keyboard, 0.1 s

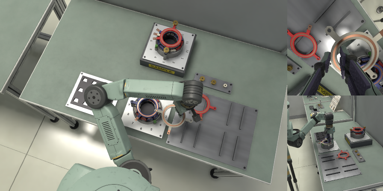R 168 1043 276, 0 100 0, -89 1 -46, 21. Base. Camera 1193, 0 95 31, 100 0 0

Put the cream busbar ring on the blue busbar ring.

> a25 f1 w12 x11
